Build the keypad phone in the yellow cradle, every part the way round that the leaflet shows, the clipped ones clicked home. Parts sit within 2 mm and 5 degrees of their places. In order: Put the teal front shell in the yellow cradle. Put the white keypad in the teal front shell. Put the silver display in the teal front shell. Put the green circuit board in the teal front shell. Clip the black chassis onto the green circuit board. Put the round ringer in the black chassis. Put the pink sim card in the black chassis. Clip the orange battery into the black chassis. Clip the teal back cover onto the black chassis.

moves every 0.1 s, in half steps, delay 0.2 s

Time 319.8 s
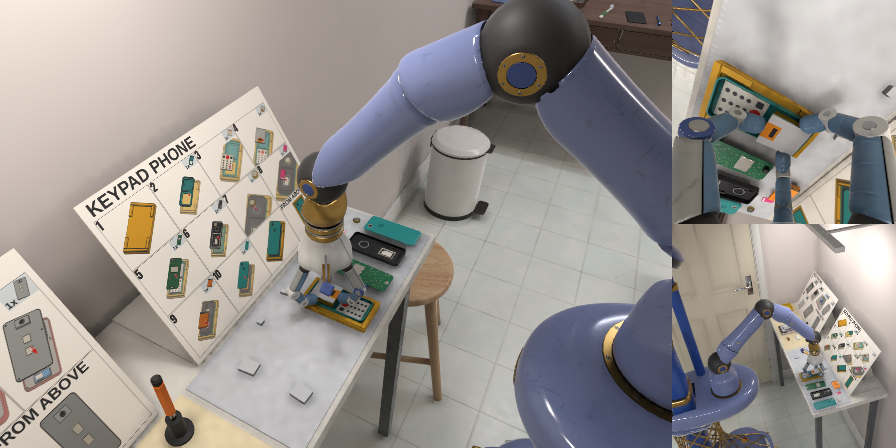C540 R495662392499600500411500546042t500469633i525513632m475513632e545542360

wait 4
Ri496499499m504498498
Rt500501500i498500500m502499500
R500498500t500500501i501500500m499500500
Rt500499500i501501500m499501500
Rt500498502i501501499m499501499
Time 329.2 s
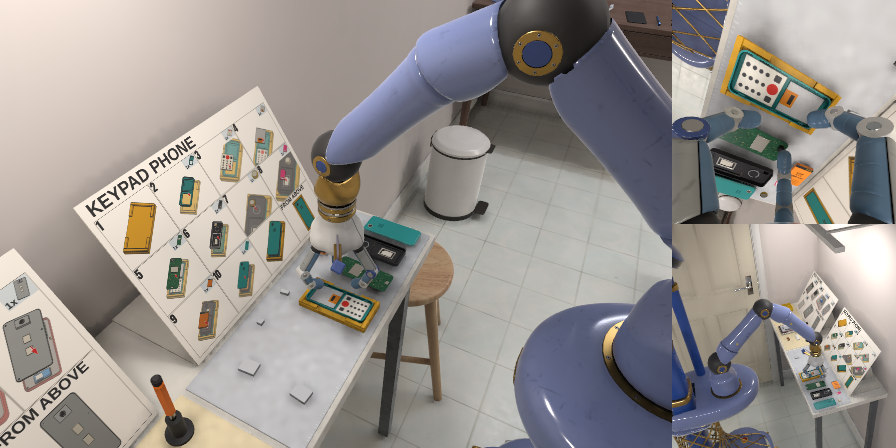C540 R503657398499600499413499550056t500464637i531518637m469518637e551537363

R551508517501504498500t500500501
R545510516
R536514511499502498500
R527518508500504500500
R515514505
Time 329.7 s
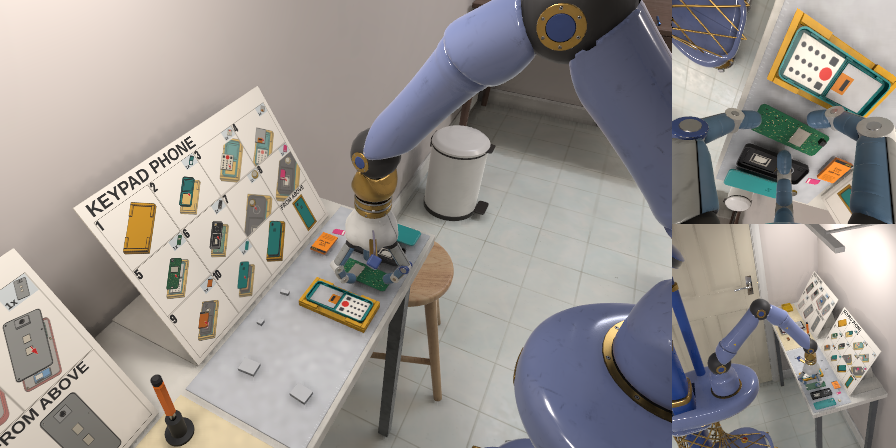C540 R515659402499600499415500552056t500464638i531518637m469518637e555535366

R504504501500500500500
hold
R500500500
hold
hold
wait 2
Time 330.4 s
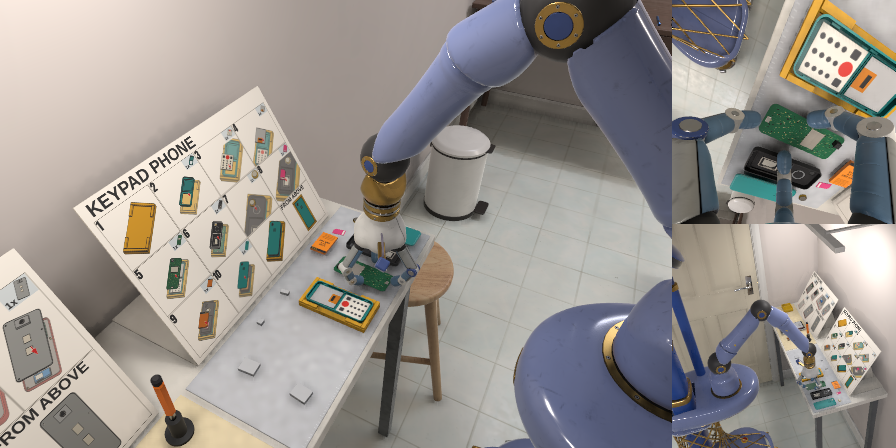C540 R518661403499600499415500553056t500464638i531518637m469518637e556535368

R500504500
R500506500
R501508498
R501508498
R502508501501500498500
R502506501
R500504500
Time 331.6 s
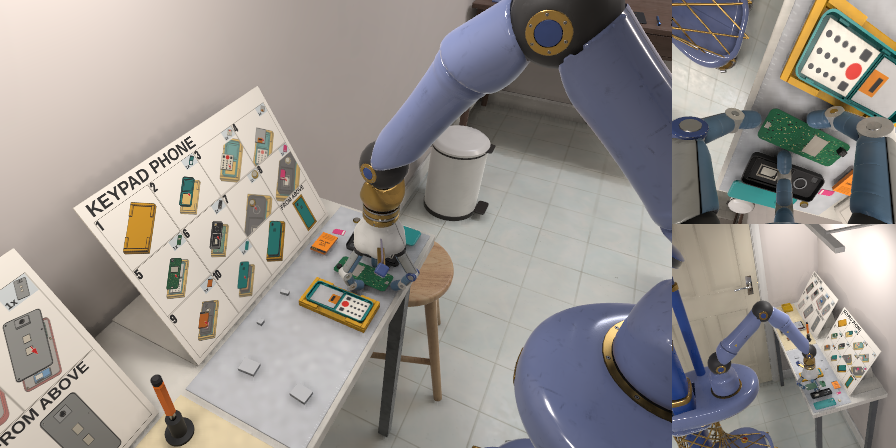C540 R518664403500600499415500553056t500464638i531518637m469518637e554537368

hold
R502502501
R502502501
R500502500
R500500500
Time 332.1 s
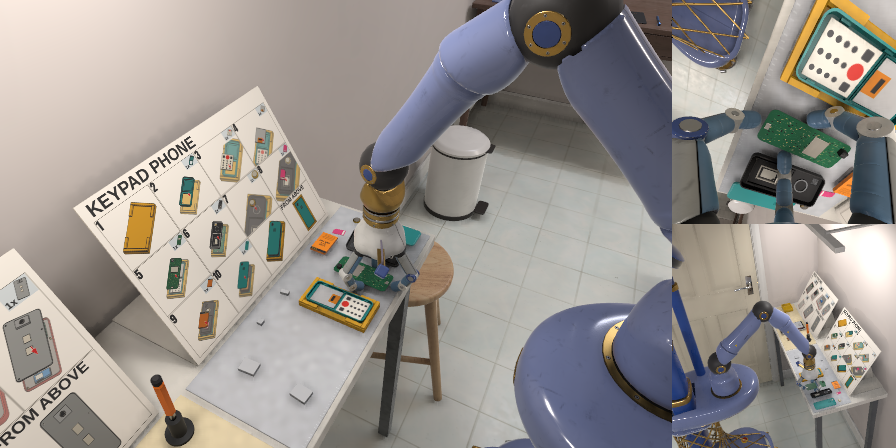C540 R518664403500600499415500553056t500464637i531518637m469518637e554537369

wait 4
Rt500499500
Rt500501498i498499497m502499497
R500502500t500505495i496497495m504497495
R500506500
R500508500t500503498i499500500m500499500
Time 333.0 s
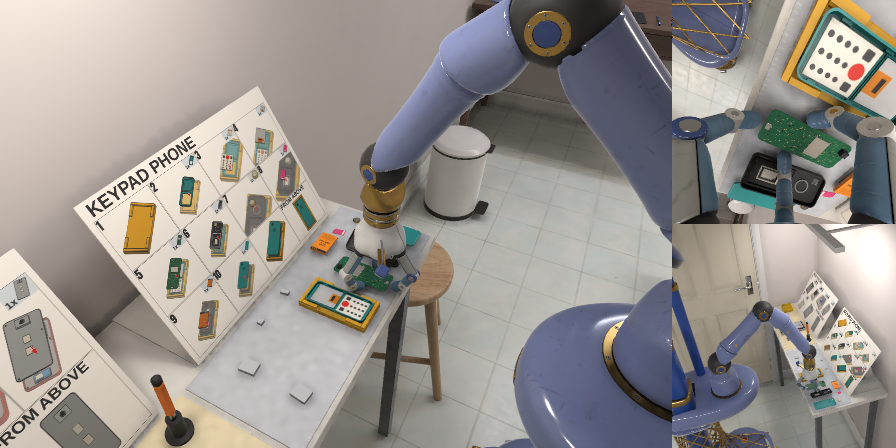C540 R518664403500600499415500553053t500465636i530517636m470518636e554537369

R502506501t500499503i497499500m502499500
R502504501m503499500
hold
hold
hold
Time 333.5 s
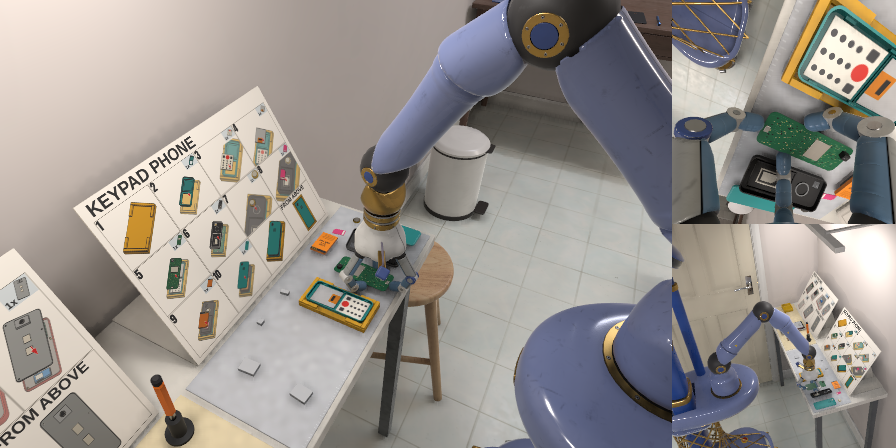C540 R518665403500600499415500553049t500468635i529516634m472516634e554538369

hold
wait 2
R499504502
R499502502
R500500500
R500500500
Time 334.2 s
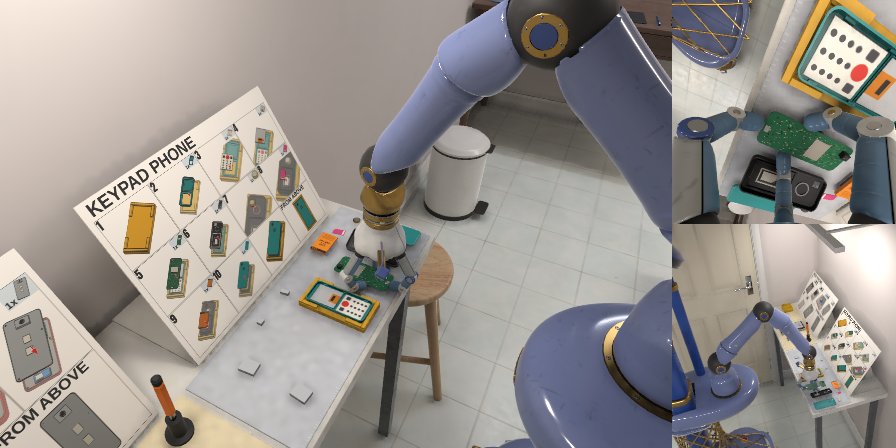C540 R518665403500600499415501553049t500467635i529516634m472516634e554538369

R500500500
R500498500m502500500
hold
R500498500m502499499
R500496500
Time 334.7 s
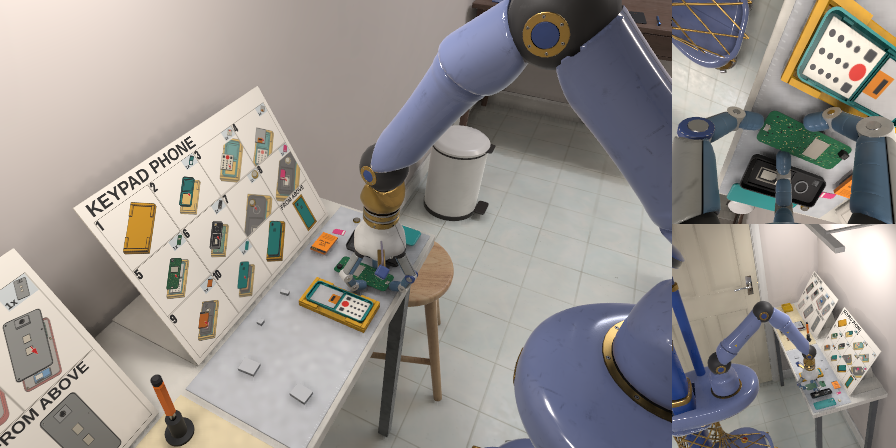C540 R518665403500600499415500553049t500467636i528515634m472516634e554537369

hold
R500496500t500502498i497499498m503499498
R498494499m503499498
R500492500t500502497i497498498m504498498
R500492500t500501499i501501500m500501500
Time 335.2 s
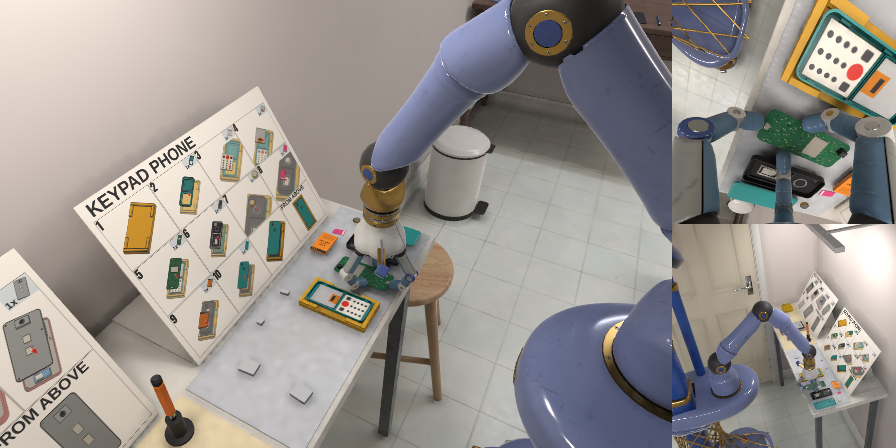C540 R518664403500600499415500553045t500468635i526515633m474515632e554537368

R500492500t500500499
R500492500t500500499
hold
Ri500501500m499501500
hold
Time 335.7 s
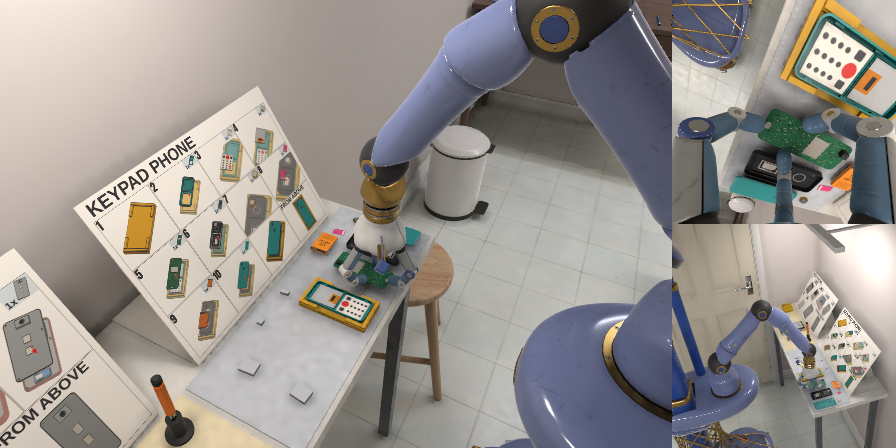C540 R518662403500600499415500553046t500469633i527515633m474516632e555536368

hold
hold
Rm500499500
Ri500499500
hold
hold
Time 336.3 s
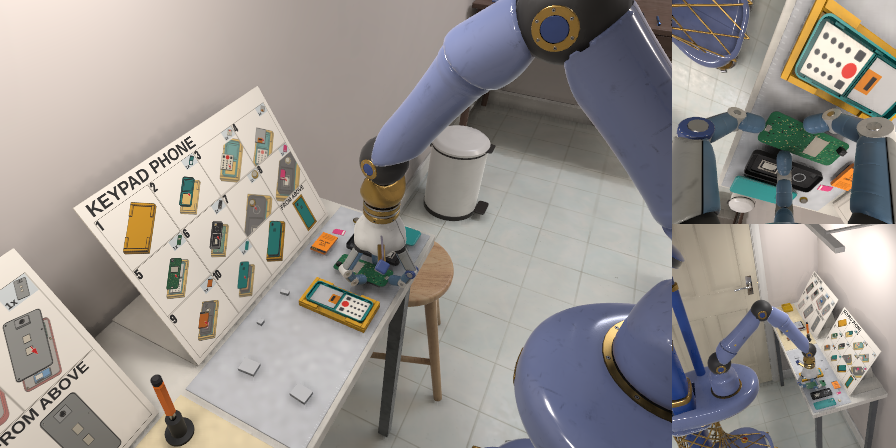C540 R518662403500600499415500553046t500469632i527515633m473515632e555536368

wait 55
R499494498
R497490497
R497492495
R496494493
R495494490
R493496489
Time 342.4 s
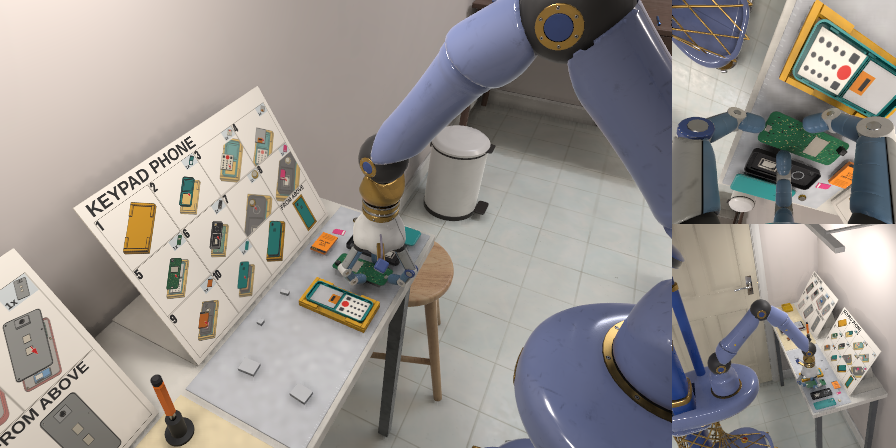C540 R518660402500600499415500553046t500469632i527515633m473515632e556535366

R493496489500498500500
R491496489
R491496487
R493498488
R494498486500498500500
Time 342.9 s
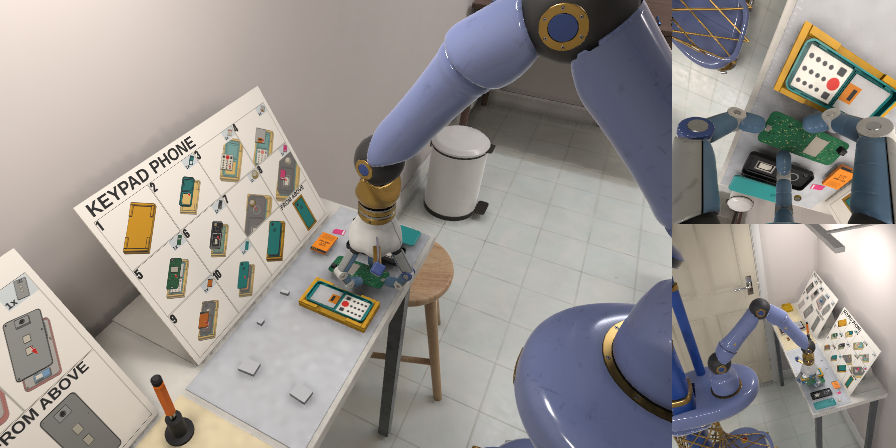C540 R515659399500600500415500552046t500469632i527515633m473515632e555534364

R492498485
R492498485
R492498485499498502500
R492498485
R490498485
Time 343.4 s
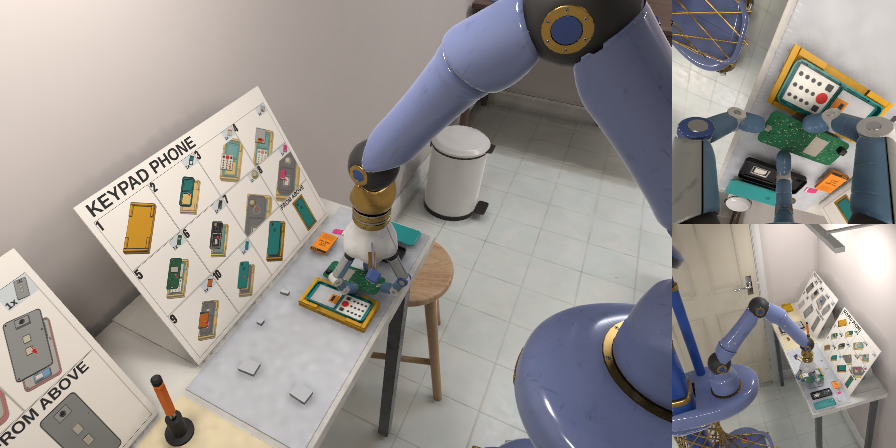C540 R513659395500600500414500551046t500469632i527515633m473515632e555534362

R489500486
R493500488500498500500
R493498488
R492498485
R492500485500498500500
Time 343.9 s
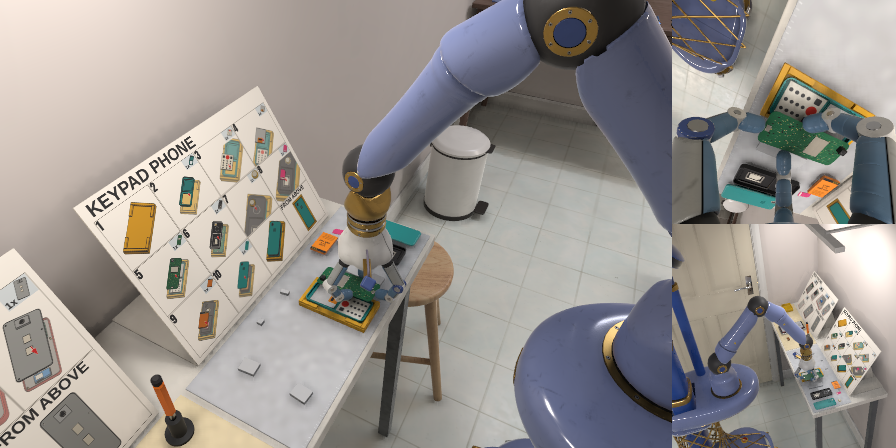C540 R511659391499600500413500550046t500469632i527515633m473515632e554534360

R493502488
R493502489
R493502489
R495502490
R495500490500498500500
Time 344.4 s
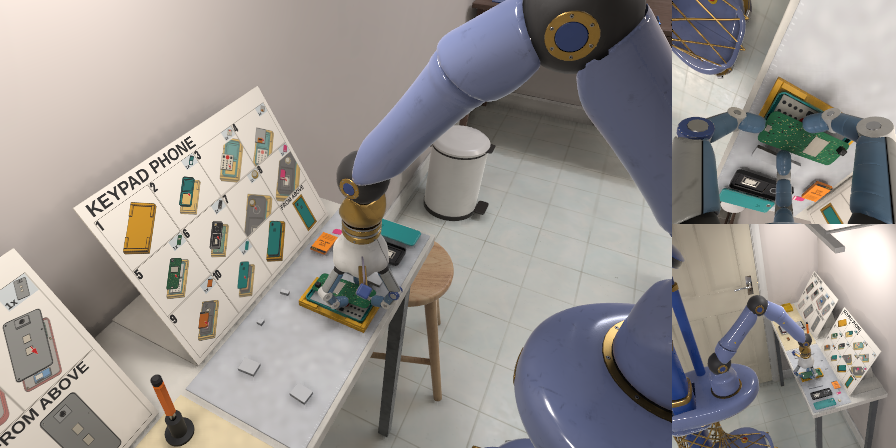C540 R509659388500600500413500549046t500469632i527515633m473515632e553534358

R495500490
R494502492
hold
hold
hold
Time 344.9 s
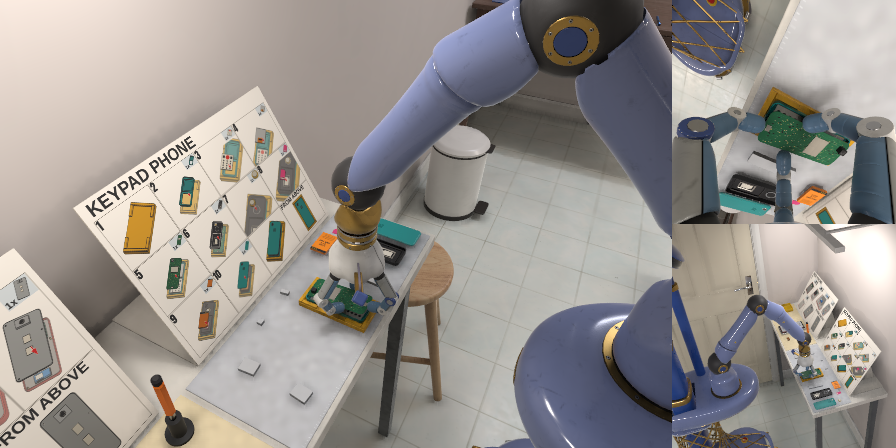C540 R507660385500600500413500549046t500469632i527515633m473515632e552535357

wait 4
R501500498
hold
R501502498
hold
R502502499
hold
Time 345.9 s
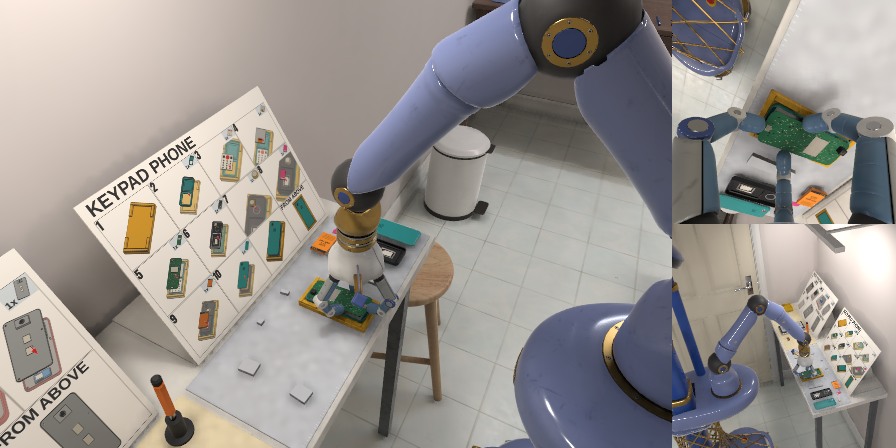C540 R507660385500600500413500549046t500469632i527515633m473515632e552535357

hold
R500502500
hold
R500502500
hold
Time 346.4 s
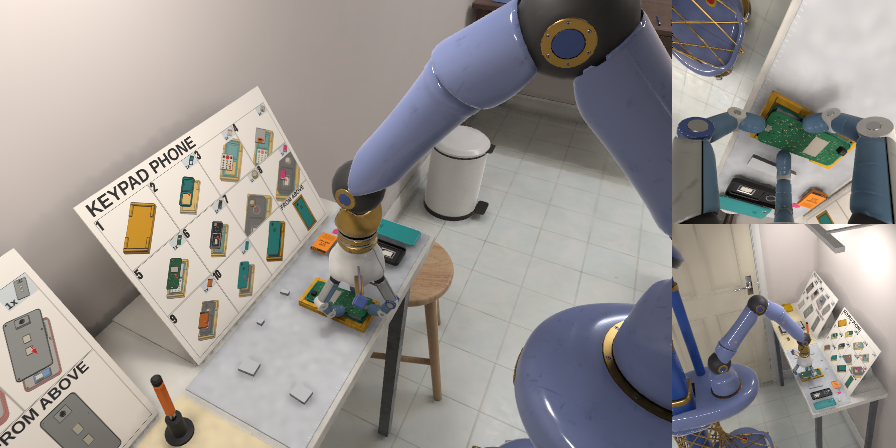C540 R508661385500600500413500549046t500469632i527515633m473515632e552535357

hold
R500502500
hold
R500502500
hold
hold
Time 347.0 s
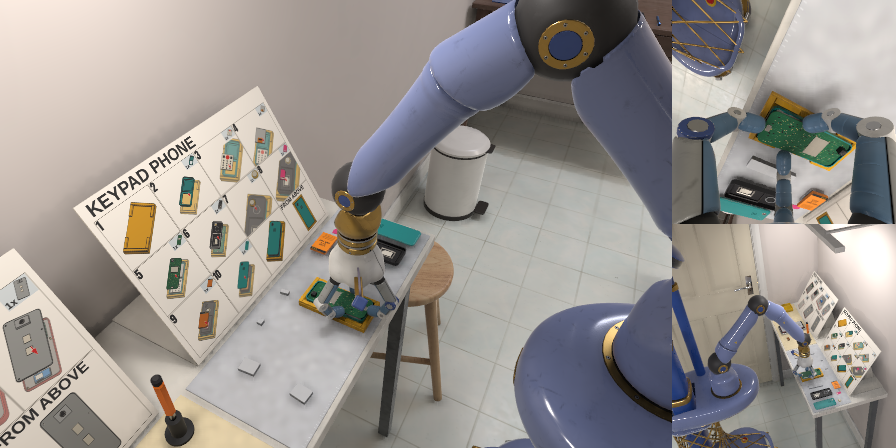C540 R508661385500600500413500549046t500469632i527515633m473515632e551535357

R500502500
hold
R500500500
Rm501500500
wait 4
Rt500498501i502502502m499501502
Rt500496504i505504506m496503506
R502498501i506504507m495504507
Ri506504506m494505506
Ri507504505m493504505
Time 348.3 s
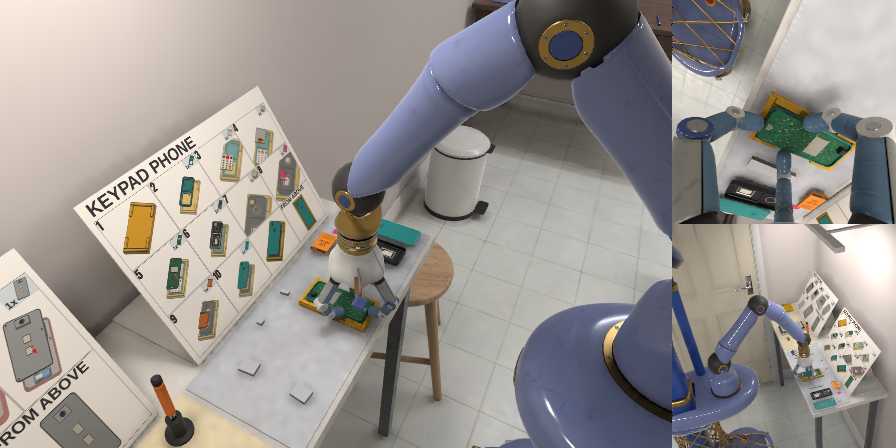C540 R508661385499600500413500549048t500466635i528516634m473516635e551535357

Rm493504504
R498508501i507504504m492504503
R498508501i507504503m492504503
R498506499i507504503m494503502
R500494500t500499500i499499498m501498498
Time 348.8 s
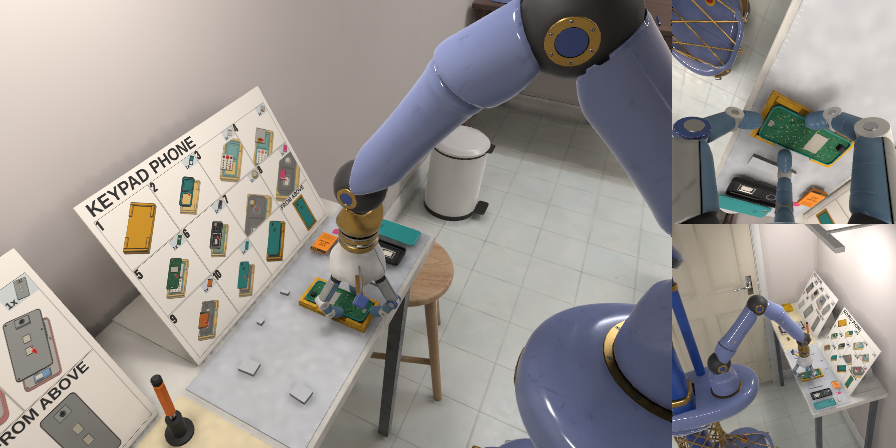C540 R508661385499600500413499549059t500465637i534520640m466520640e552535357

R500490500i497498497m503497497
R500490500t500499501m503498498
R500490500m502499499
Ri499499500
hold
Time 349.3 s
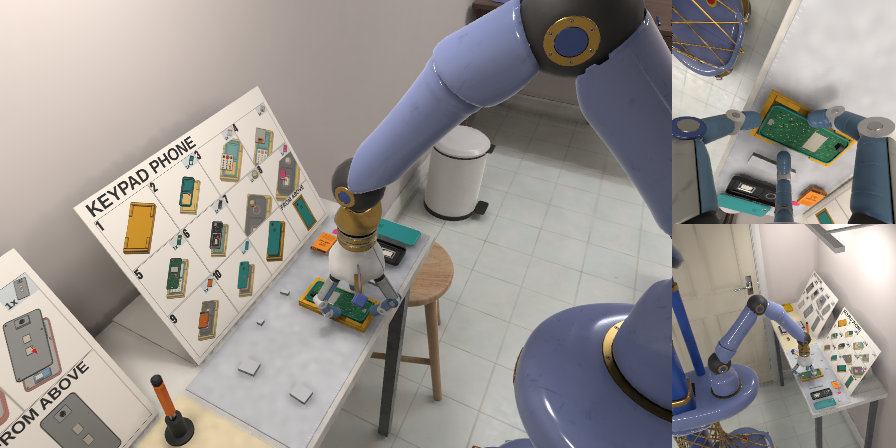C540 R508659385500600500413500549057t500464637i532519637m468518638e552534357

hold
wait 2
R498500501t500503497i497498495m504498495
R495500503t500509495i492495495m509495495
R493500504t500511495i490494496m510494496
R493500504t500508498i491495499m509495499
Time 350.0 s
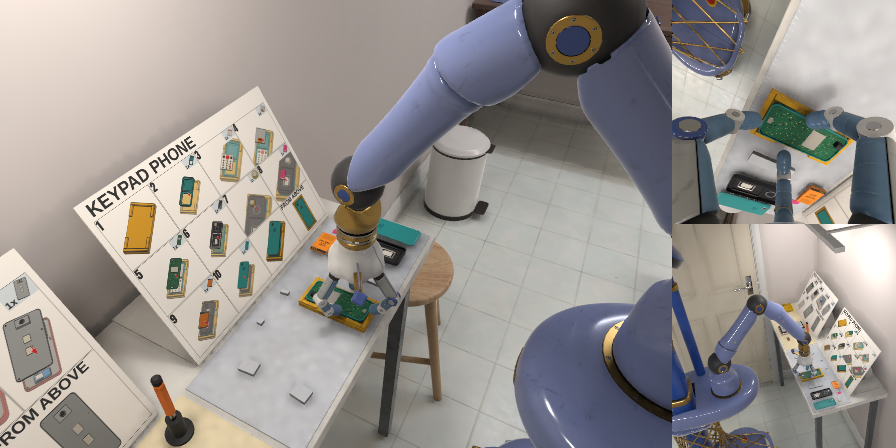C540 R507659385500600500413500549048t500468635i528516634m473516634e552534357

R492498506i490494500m510494500
R492498506t500503500i491495500m509495500
R493500504t500503500i495497500m505497500
R493502504t500505500i496498500m503498500
R492502506t500504500i498499500
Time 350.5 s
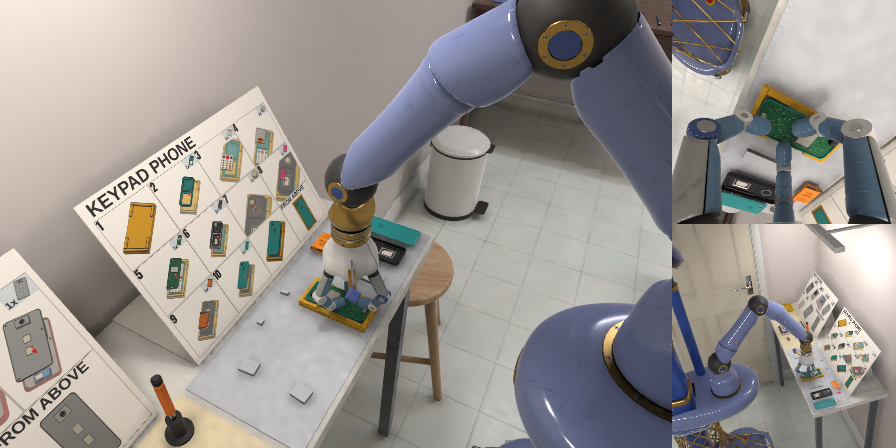C540 R505659386500600500413500549021t500477633i514508633m486508633e551535358

R493504504t500505500
R493504502t500505500
R495504503t500501499i498499499m502499499
R495504503t500502498i496498497m505498497
R495504503t500502500i500501500m500500499
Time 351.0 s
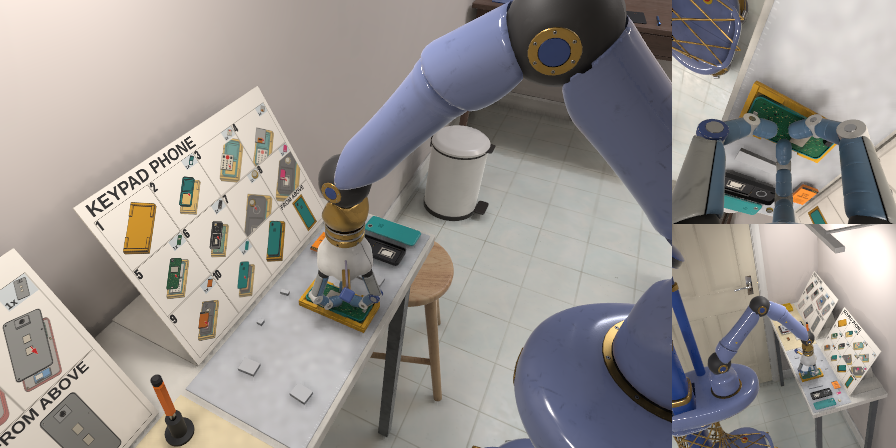C540 R503660387500600500413500549014t500484633i512507633m487507633e550537358

Ri501501501m499501501
hold
hold
Ri501500500
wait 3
R502502501
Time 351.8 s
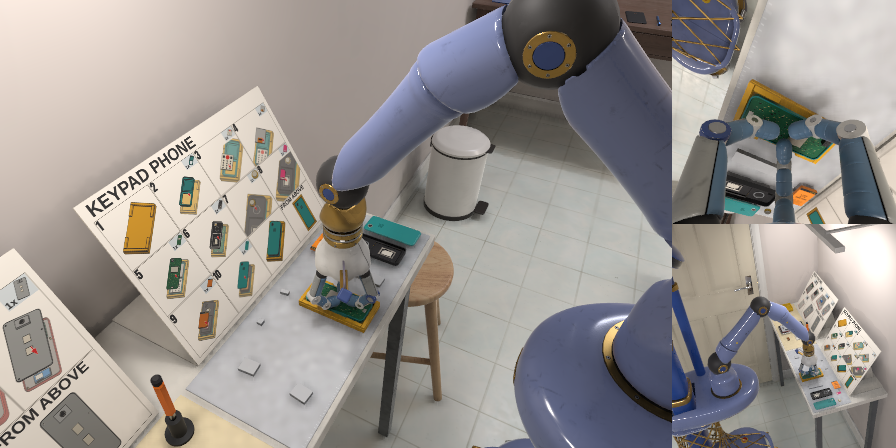C540 R502660388500600500413500549013t500486633i513507633m488507633e549538359

hold
R501504498
hold
R500502500
hold
R500502500
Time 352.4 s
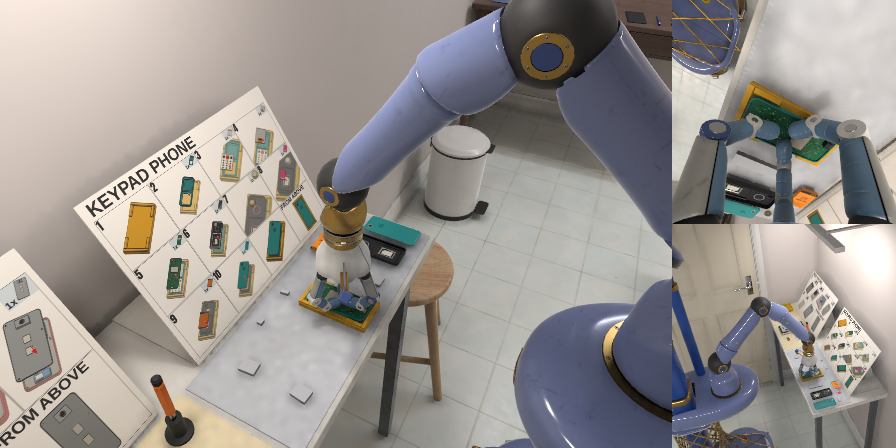C540 R502661387500600500413500549013t500486633i513507633m488507633e549538359

R500504500
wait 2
R500504500m499500500
hold
R500506500
R502506501498500499500
R502506501
R500508500m499501501
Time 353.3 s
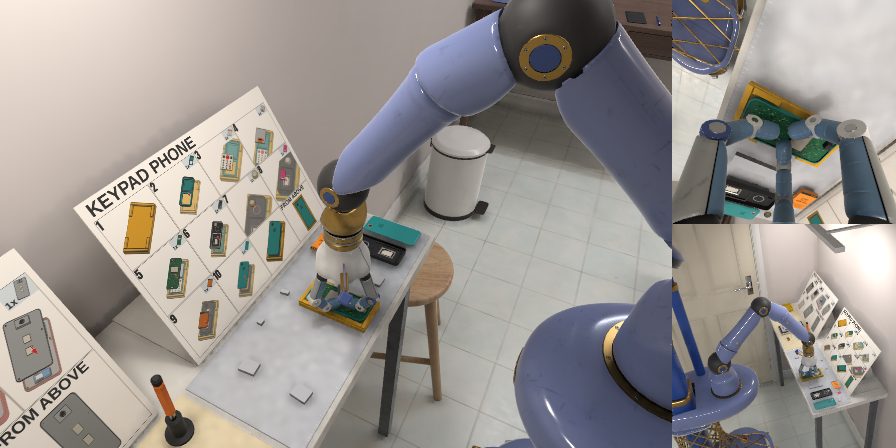C540 R502662387499600500413500549012t500486632i512507632m488507632e549538359

R500510500i500501502m499501502
hold
R502512501i501501502
Rt500499501
R500500500i501501503m499501503
hold
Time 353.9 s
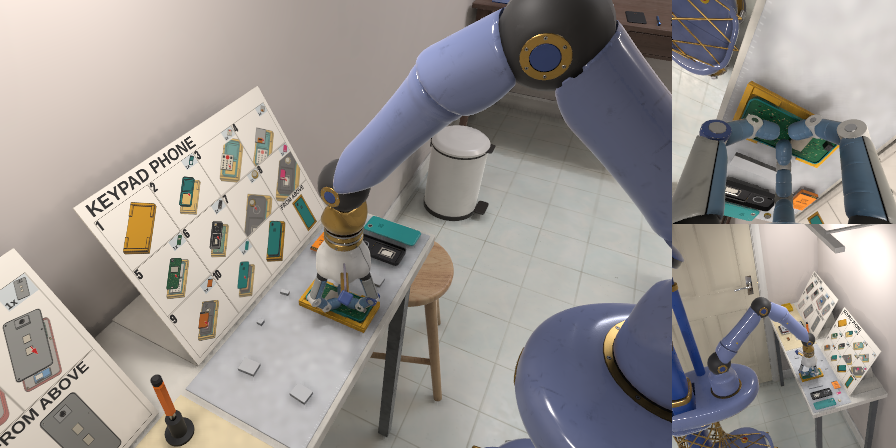C540 R502662387499600499413499549012t500486632i512507632m488507631e549538359

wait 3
Ri501501501
R502500501t500497500i504503501m495503501
R507492506t500491500i510506501m489506501
R509482511t500486501i517510500m483510500
R513478519t500485502i516509502m484509502
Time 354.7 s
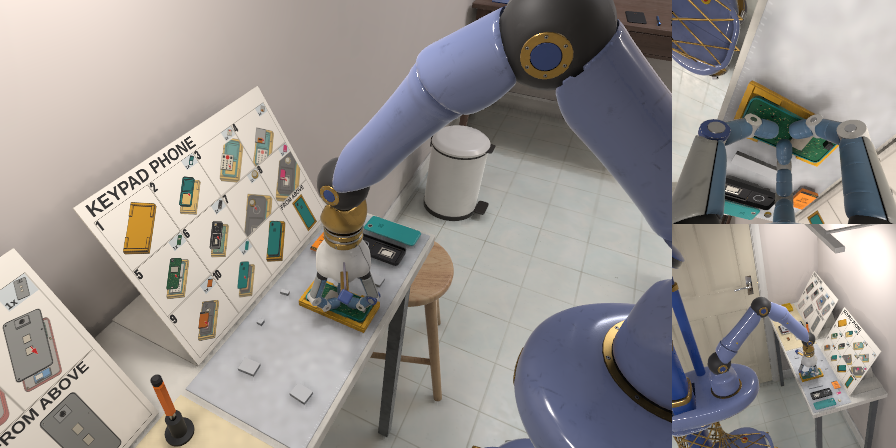C540 R503661388499600499413500549021t500482633i516510634m484510634e550538359

R516480524t500486506i513507506m488507506
R519486528
R522488530i503501504
R524490532
R526492533t500497502
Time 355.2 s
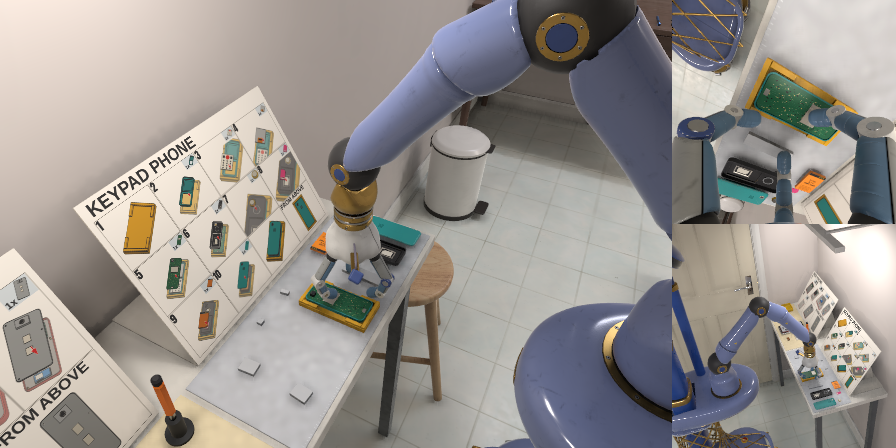C540 R508656394499600499413500549061t500463639i534520640m466520640e554535362

R527496535t500499500
R527496535t500501499
R527498535t500500499
R527500535
R525502535t500499501
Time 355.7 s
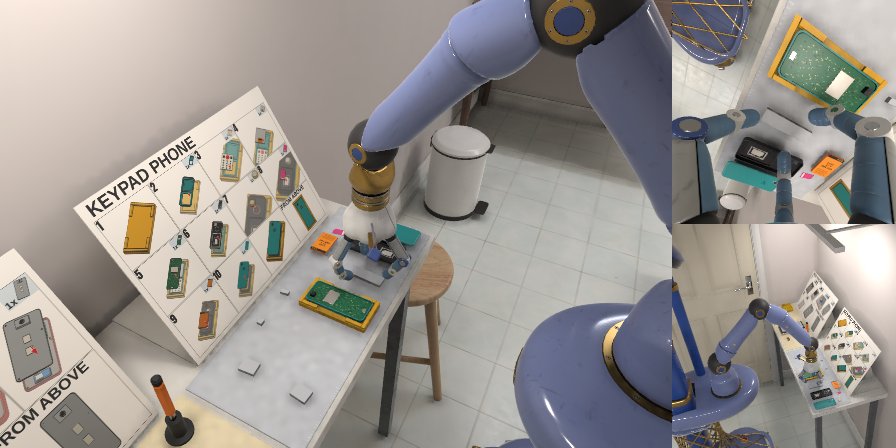C540 R515655404499600499413500549061t500462639i534519640m466520640e558533367

R525504535500502500500
R523504534
R523506534
R522508532
R519510527
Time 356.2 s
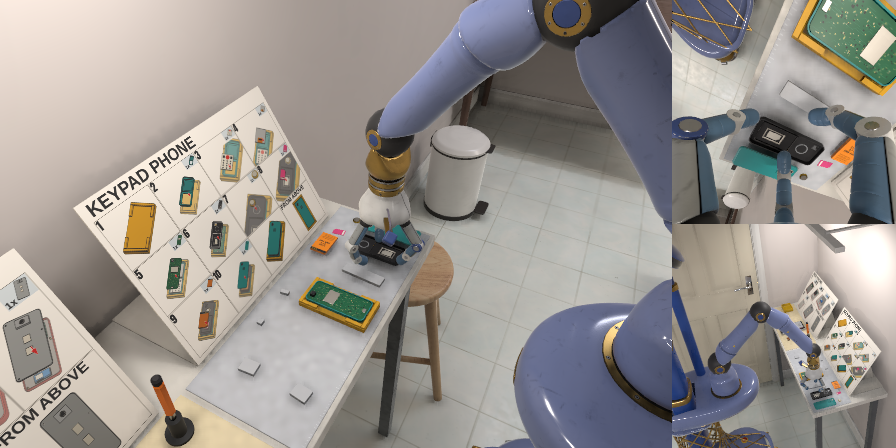C540 R522656413499600499413500549061t500461640i534519640m466520640e560534373

R515514521
R510514515
R504508507
hold
hold
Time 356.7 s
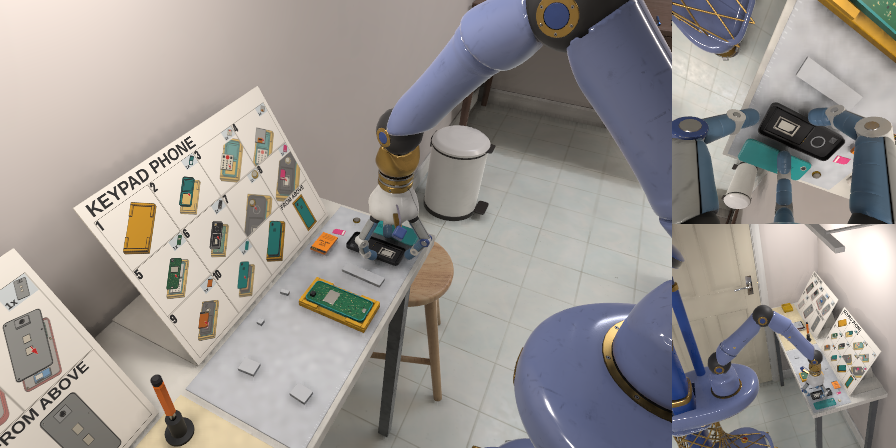C540 R525659419500600499413500549061t500461640i533519640m466520640e560536377

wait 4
R500500500
R500502500
R499506502
R499506502502500501500
R499506502
R499506502
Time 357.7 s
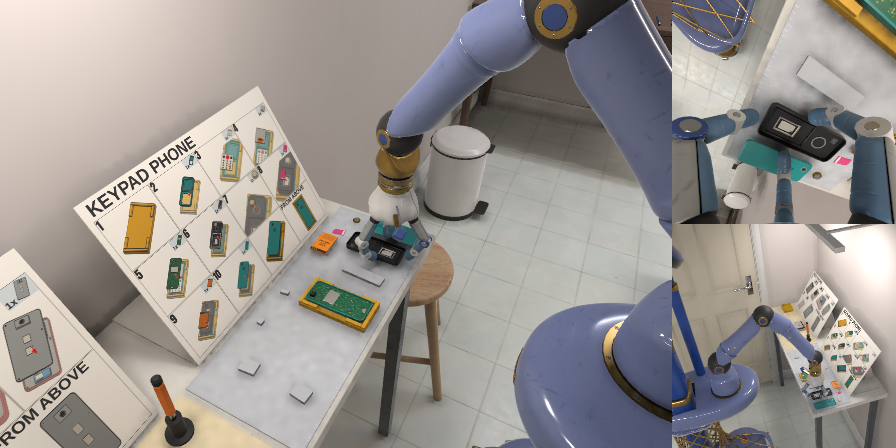C540 R525660419499600499413500549061t500461640i533519640m466520640e560537377

R499508502
R500508500500498500500
R502508501
R502506501
R500504500
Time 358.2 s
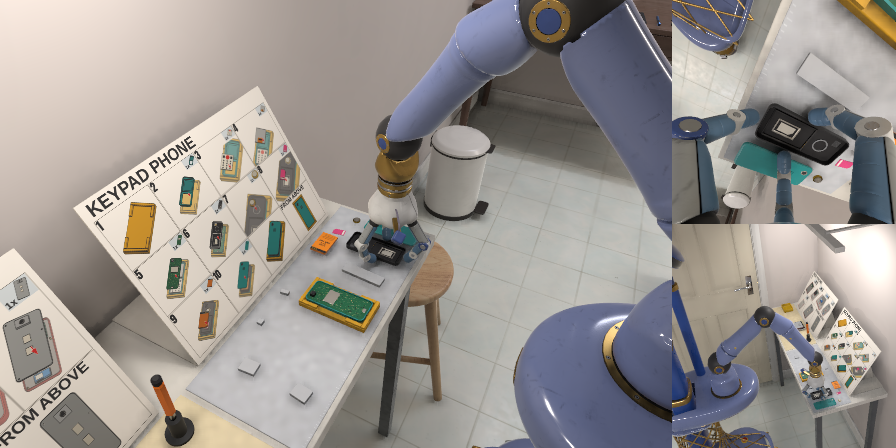C540 R525662419499600500413500549061t500461640i533519640m466520640e559538378

hold
hold
R500502500t500501499i499500499m502499499
Rt500504496i498499498m502498498
R500504500t500503499i496498499m505497499
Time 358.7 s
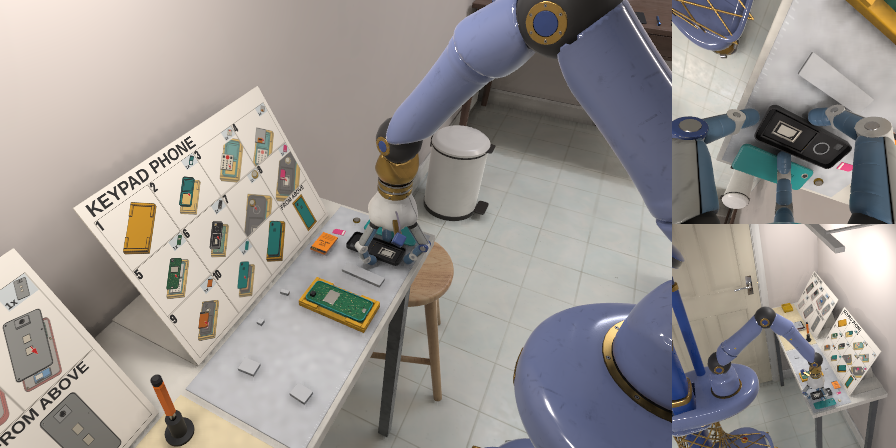C540 R525663419499600500413500549061t500461640i533519640m466520640e559539378

R500504500t500500499i499499498m502499498
Rt500501500i499500500m501500500
Rt500502501i496498499m504498499
Rt500502501
Rt500503499i495497497m505497497
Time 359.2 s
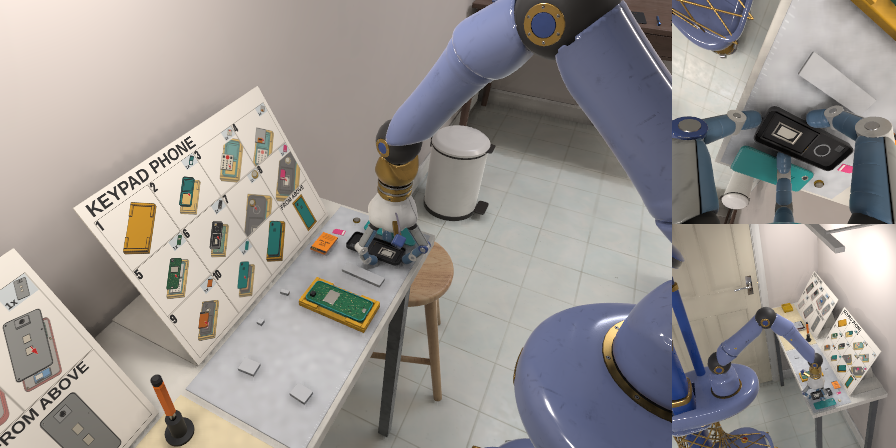C540 R525664419499600500413500549056t500464638i531518638m469518638e559539378

Ri495498498
Rm504498498
hold
Ri496498499
hold
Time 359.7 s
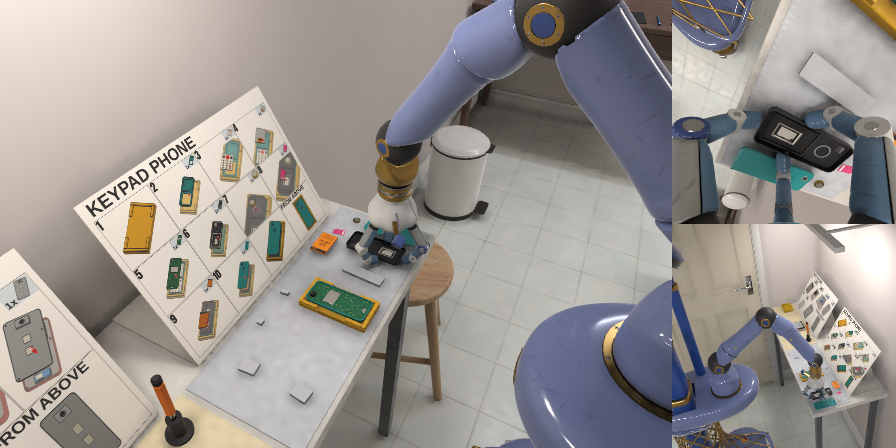C540 R525664419499600500413500549053t500465638i530517638m470517637e559539378

hold
R499492496
R497484491
R494480486
R491482483
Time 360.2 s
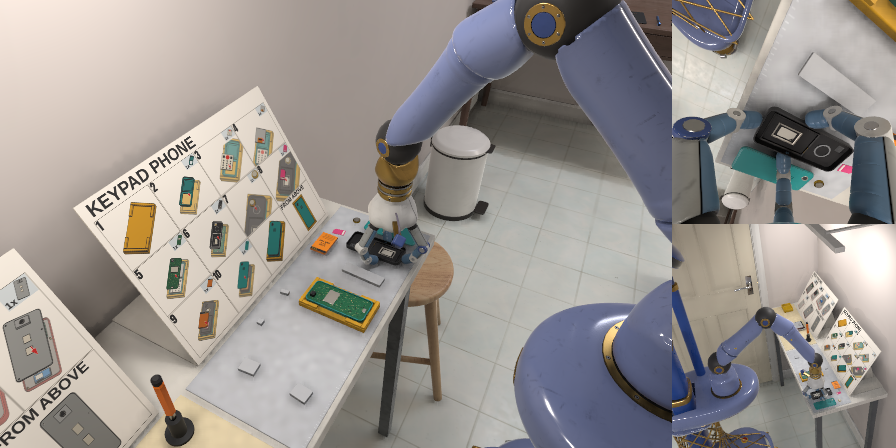C540 R525663419499600500413500549053t500465638i530517638m470517637e559538377

R488484478
R487486475
R487488473
R485492473
R483492472
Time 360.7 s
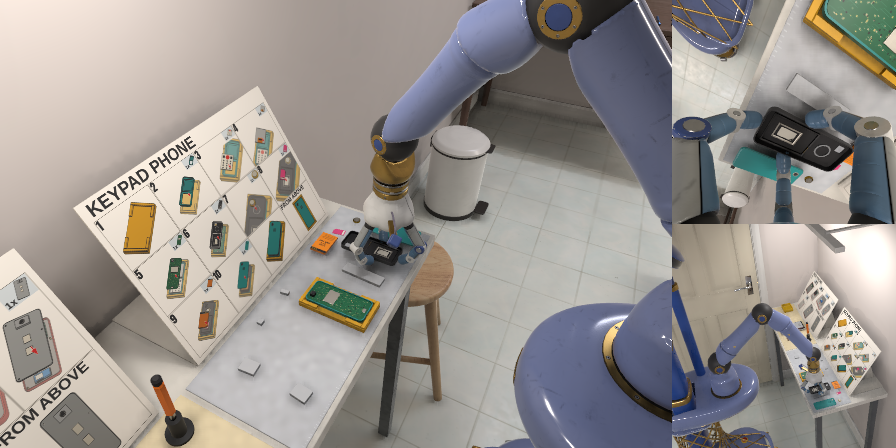C540 R522658413499600500413500549053t500465638i530517638m470517637e559535372

R482494470
R482494468
R483496466
R483498466
R482500468
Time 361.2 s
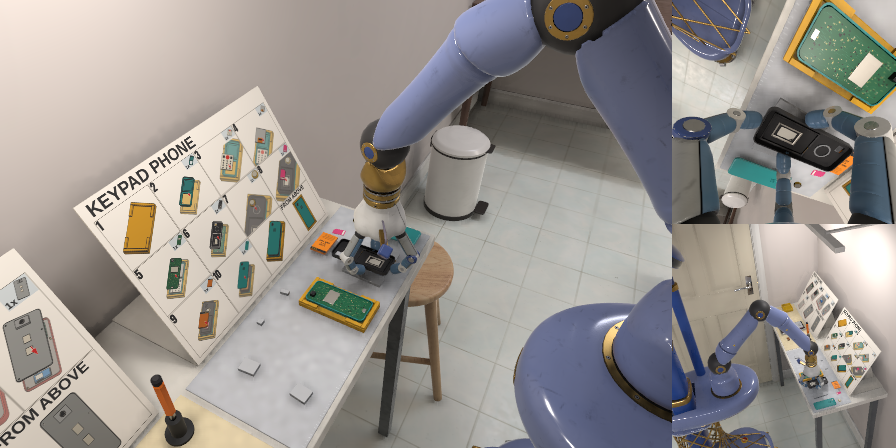C540 R517657404499600500413500549053t500465638i530517638m470517637e558533367

R482500468
R484500468
R484500468
R484500470
R484502470
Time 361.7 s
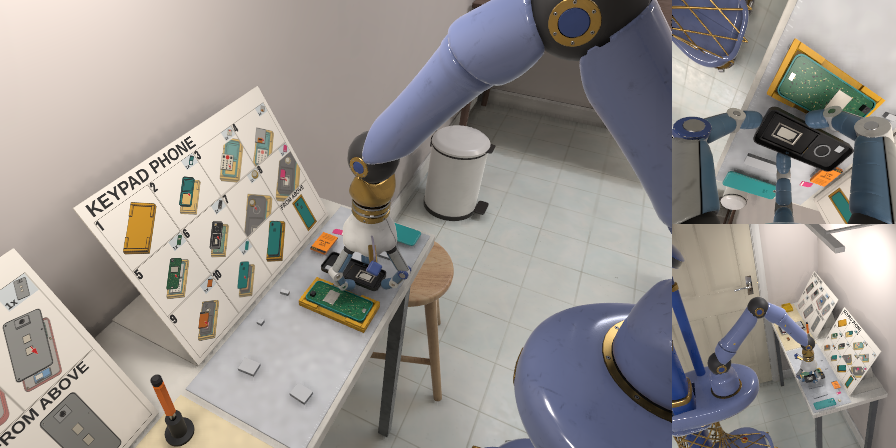C540 R512657395499600500413500549053t500465638i530517638m470517637e556533362

R485502473500498500500
R488504476
R490506476
R491510481
R494512486t500503499i496499499m504499500
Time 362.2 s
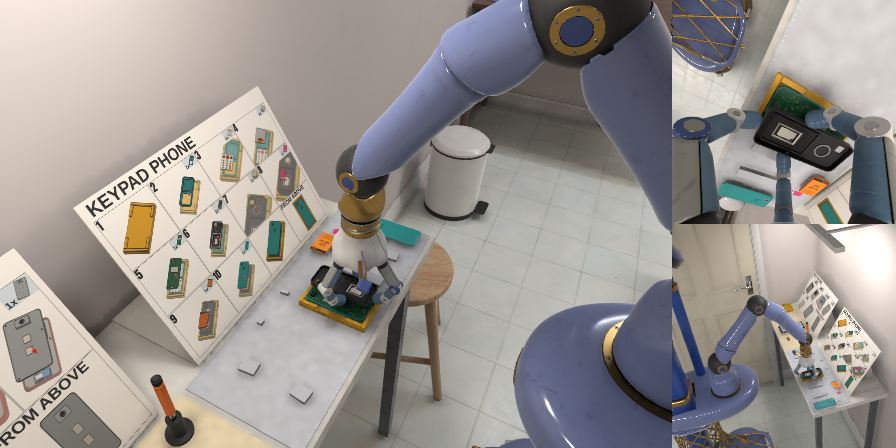C540 R508657388499600500412500548053t500465638i530517638m470517637e554533358

R497508491
hold
R500500500
hold
hold
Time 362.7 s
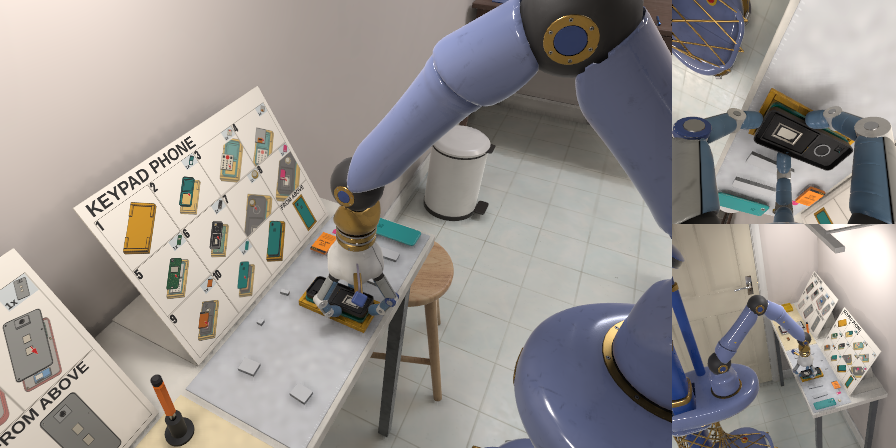C540 R507659385499600500412500548053t500466638i530517638m470517638e552534358

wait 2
R500500500502500501500
hold
R498502499502502501500
R498502499503502503500
R500502500
R500502500
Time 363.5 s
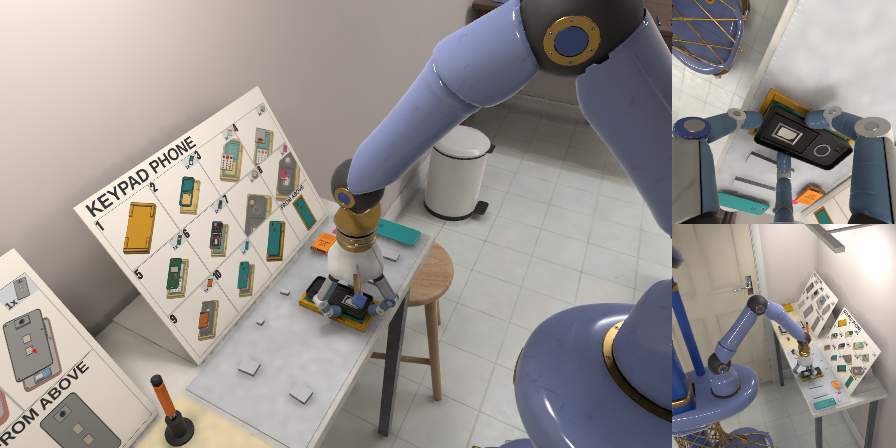C540 R507660385499600501413498549053t500466638i530517638m470517638e552534357

hold
hold
R500500500
R500502500
hold
R500502500
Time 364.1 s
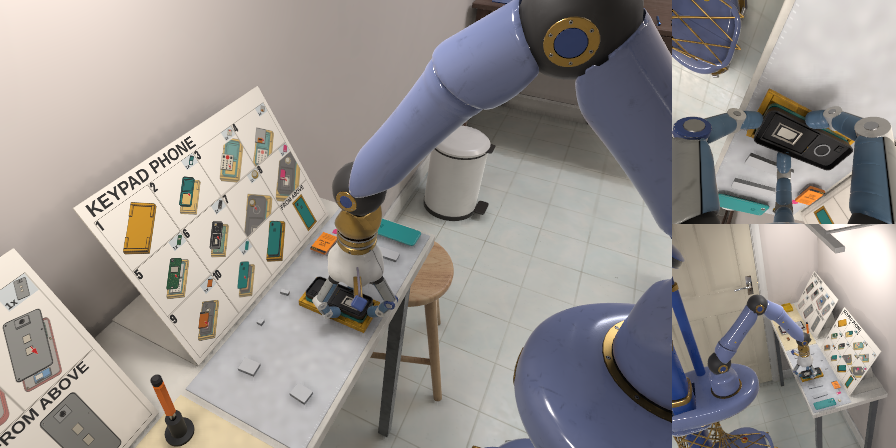C540 R507660385498600502413497549053t500466638i530517638m470517638e552534357

hold
R500500500
hold
Rm505499498
hold
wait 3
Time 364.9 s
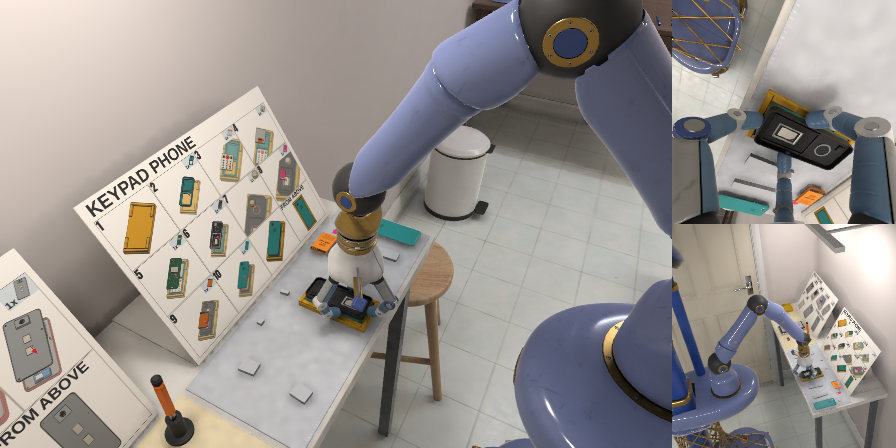C540 R507661385498600502413497549053t500466638i530518638m470518637e552534357

R502500501500498500500
hold
hold
R500500500499500498500
hold
R500502500499500498500
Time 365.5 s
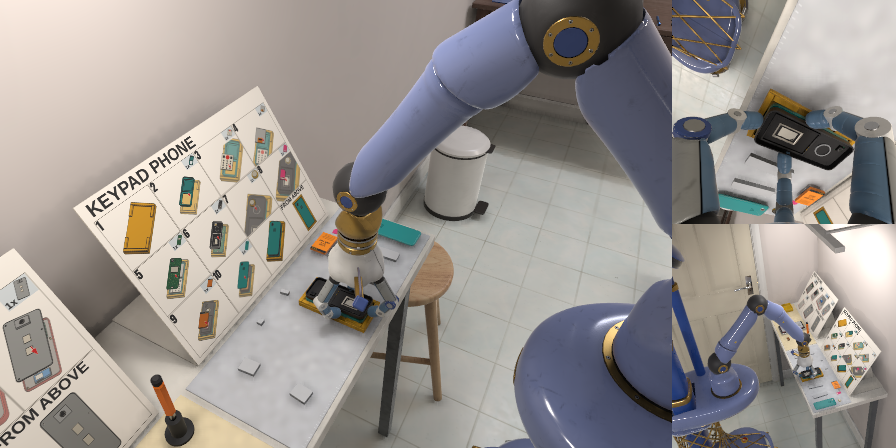C540 R507661385498600502412498548053t500466638i531518638m470518637e552535357

R500500500499500498500
R500500500499500498500
hold
hold
hold
